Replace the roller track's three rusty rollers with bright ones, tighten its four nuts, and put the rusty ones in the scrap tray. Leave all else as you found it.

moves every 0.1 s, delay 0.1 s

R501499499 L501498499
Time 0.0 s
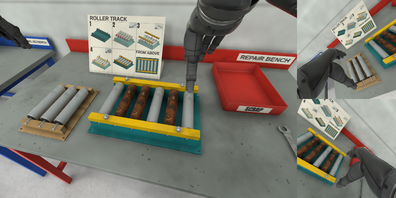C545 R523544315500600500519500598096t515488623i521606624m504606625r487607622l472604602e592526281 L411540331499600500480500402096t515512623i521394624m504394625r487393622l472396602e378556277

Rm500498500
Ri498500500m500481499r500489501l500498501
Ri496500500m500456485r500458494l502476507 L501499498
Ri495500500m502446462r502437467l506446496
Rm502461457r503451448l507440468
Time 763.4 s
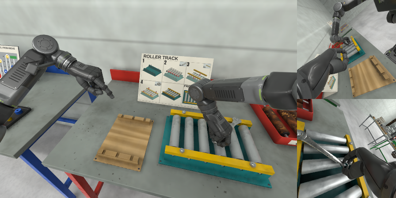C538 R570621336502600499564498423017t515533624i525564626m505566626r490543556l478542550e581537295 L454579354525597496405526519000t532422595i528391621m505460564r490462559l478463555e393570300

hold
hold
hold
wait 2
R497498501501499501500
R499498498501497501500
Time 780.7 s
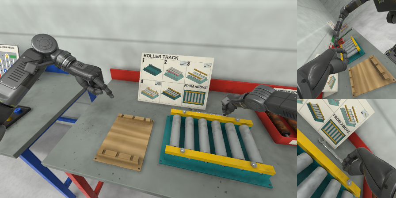C539 R596620373507599509503490599000t515543624i523552625m506552625r490540565l478539559e618549274 L454579354525597495405526519000t532422595i528391621m505460564r490462559l478463555e393570299

R497492516497508503500r500500497l501501497
R498492515497508503500r500500497
R498492515497509503500t503520490r500500497l500500498
R499492515497509503500t504516491m502495497r500500497l500500498
R498492515498508502500t504512493l500500498
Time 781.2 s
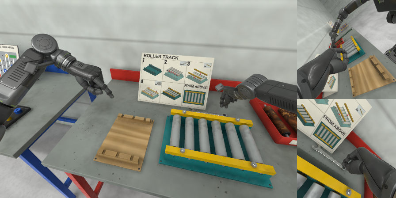C539 R595617381502600503518497598000t514557619i524550625m504542620r490540560l479540555e609549281 L454579354525597495405526519000t532422595i528391621m505460564r490462559l478463555e394570299

R498494511499506502500r500501498l500501498
Rr500501498l500501498
R501498500500500500500
Rt502513493r499501499l500501499
hold
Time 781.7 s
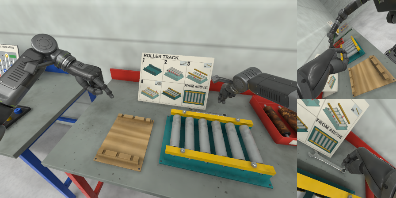C539 R594615386499600500526500597000t516556619i524550625m506542619r491541557l479541552e604551286 L454579354525597495405526519000t532422595i528391621m505460564r490462559l478463555e394570299

hold
Rt501509495i497494497m499497499r500501499
Rt499490504i499510503m499494491r500501500
Rt498467508i498533504m499493476r500500503l501499501
Rt496443506i493547501m500498463r500499504l500499501
Rt496438501i492543497m501504468r500498507l500499504
Rt500461496i494525495r500499504l501498507
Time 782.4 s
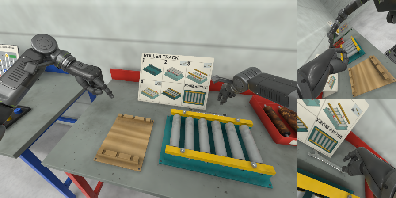C539 R594615386500600500526500597016t515527627i522581629m505535593r490542559l479541552e603551286 L454579354525597495405526519000t532422595i528391621m505460564r490462559l478463555e394570299

Ri497510497m501504495l501498506
Rm501502497r500500502
Rt501500500i499495501m500502497r500500503
R500500500t500504501i499496501l500500501
R500503503t500505501i500495501m500501499
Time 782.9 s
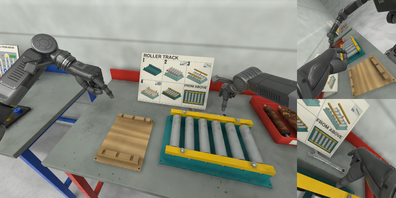C539 R594615386500600500526500597071t515488623i516605624m506542576r490540564l479539559e603551286 L454579354525597495405526519000t532422595i528391621m505460564r490462559l478463555e394570299

R499505505t500510501i500493501
R498505506t500511500i500493500
R498505505t500511497i500490496
R498505505t500510490i500489490
R499505505t500512483i500488483
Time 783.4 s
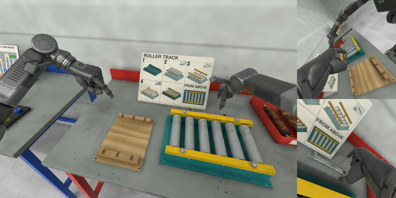C539 R593617389500600500526500597049t516503624i515591625m506544574r490540566l479539560e600553288 L454579354525597495405526519000t532422595i528391621m505460564r490462559l478463555e394570299

R499505505t500509486i501489487
R499508503t500506494i501496496
R500512501i500499500m500500499r500500499l500500499
R500516499t500502498i500499498m500499500r500500501l501500500
R501517498t500503498i500498498m500500501l501500500
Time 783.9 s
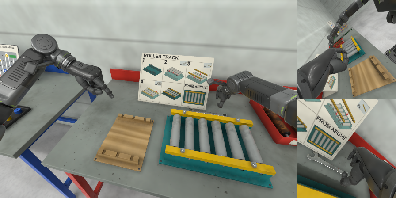C539 R593622391500600500526500597029t516517609i516577610m506544574r490540566l479539560e596558291 L454579354525597495405526519000t532422595i528391621m505460564r490462559l478463555e394570299

R501517498i500498499m500500501r500500501l500500501
R500516499t500501500
R500516499t500502499i500497499m500500498r500500498l500500499
R500516499t501502500i501497500m500500499r500500499l500500499
R501516499t501503500i501496500
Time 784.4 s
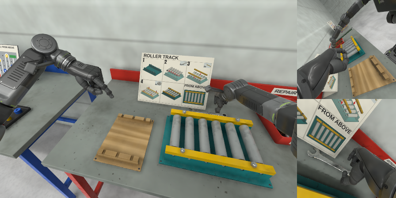C539 R592631391500600500526500597024t516520607i516574608m506544574r490540566l479539560e593564291 L454579354525597495405526519000t532422595i528391621m505460564r490462559l478463555e394570299

R501516499t501503500m500500501r500500501
R501511499i500498500
R500504498t500499500
Rt500502499i500497499m500500498r500500498l500500499e497497502
Rt500501500i499500500m500500499r500499500l500500501
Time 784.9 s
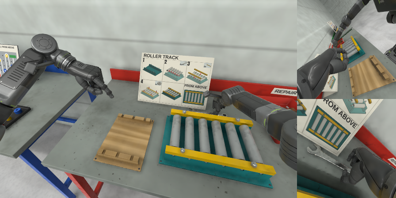C539 R592638392500600500526500597019t517523606i517570608m506544574r490540566l479539559e590568292 L454579354525597495405526519000t532422595i528391621m505460564r490462559l478463555e394570299

Ri500501500m500500501r500500501l500500501
Rm500500501r500500501
hold
hold
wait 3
R501498498
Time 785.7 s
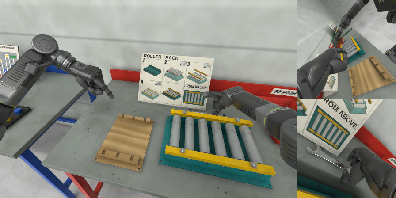C539 R593638392500600500526500597018t517524606i517570607m506544574r490540566l478539560e590568293 L454579354525597495405526519000t532422595i528391621m505460564r490462559l478463555e394570299

hold
hold
hold
R501504498
R501510498
R500513498
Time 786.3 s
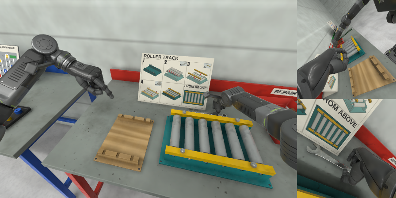C539 R593640392500600500526500597018t517524606i517570607m506544574r490540566l478539560e590568292 L454579354525597495405526519000t532422595i528391621m505460564r490462559l478463555e394570299

R500512498
R500507498
hold
hold
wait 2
R500501498
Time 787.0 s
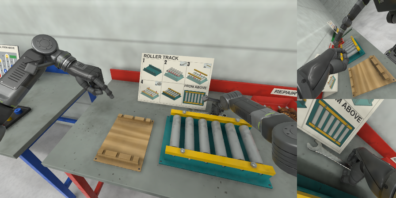C539 R593644392500600500526500597018t517524606i517570607m506544574r490540566l478539560e588572293 L454579354525597495405526519000t532422595i528391621m505460564r490462559l478463555e394570299

R500502498
R500502499
R501501499
R500501498
R500501498
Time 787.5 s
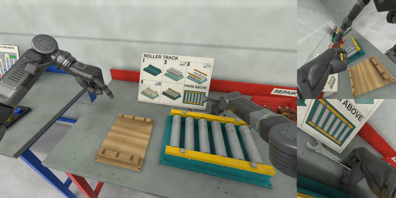C539 R593645392500600500526500597018t517524606i517570607m506544574r490540566l478539560e586573293 L454579354525597495405526519000t532422595i528391621m505460564r490462559l478463555e394570299

hold
hold
hold
R500498498t500505500i500496501
hold
Ri500495500
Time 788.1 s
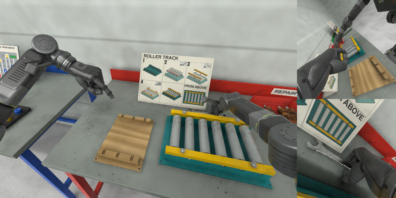C539 R593646392500600500526500597014t517527606i517568608m506543574r490540566l478539560e586573293 L454579354525597495405526519000t532422595i528391621m505460564r490462559l478463555e394570299

R500498498i501495500
Ri501495500
Rt501502500i501495500
Rt500503500i500495500
Rt500503500i500495500
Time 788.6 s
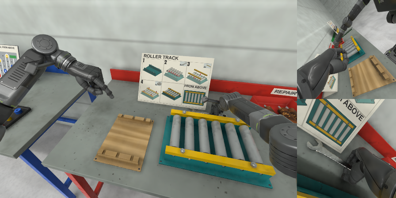C539 R593645391500600500526500597007t517530606i518561608m506543574r490540566l478539560e587573293 L454579354525597495405526519000t532422595i528391621m505460564r490462559l478463555e394570299

R501498498t500499499i500499499
R505499497t501501499i501497498m500500499r500500498l501500499
R510499496t501503498i501496497m500500497r500500497l501500497
R513499495t500504499m500500497r500500497
R513499494m500500497r500500497l501500497
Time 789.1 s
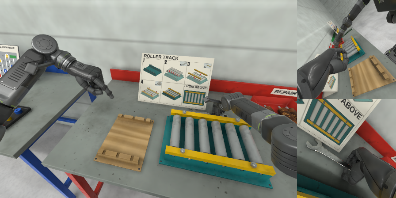C539 R594645391500600500526500597005t518531606i519559608m506543573r490540565l479539559e588573292 L454579354525597495405526519000t532422595i528391621m505460564r490462559l478463555e394570299

R512499495i501495498m500500497r500500497
R512499495m500500497r500500497l500500498
R512499495m500500497r500500497l500500498
R512499495
R512499496m500500497r500501498l500501498
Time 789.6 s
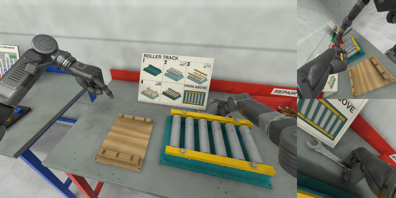C539 R601645389500600500526500597004t518532606i519560608m506544567r490540560l479539554e591573291 L454579354525597495405526519000t532422595i528391621m505460564r490462559l478463555e394570299

R511499496
R507499496
Rm500501499r499501499l500501499
hold
hold
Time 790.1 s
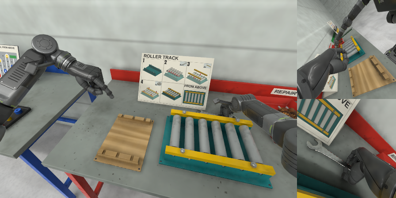C539 R605645388500600500526500597005t518532606i519560608m506544564r490541557l478541552e593573290 L454579354525597495405526519000t532422595i528391621m505460564r490462559l478463555e394570299

Ri500496498r500501500
Rt500501500i500499500
Rt500499500i500501500r500499500
Rt500498500i500501500r500499500
R501500499t500497500i500502499
Rt500497500i500503500
Rt500495500i500507500m500499502r500500501l500499501
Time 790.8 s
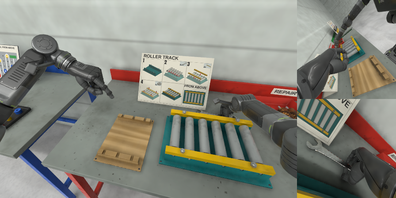C539 R605645389500600500526500597008t518530606i518562608m506544564r490541558l478541552e592574290 L454579354525597495405526519000t532422595i528391621m505460564r490462559l478463555e394570299

Rt499495500i499506500m500499505r500500504l500499504
Rt499497500m500499507r500499504l500499503
Rm500500506r500498503
R499498498m500500504r500499503l500500502
R495498499m500500503
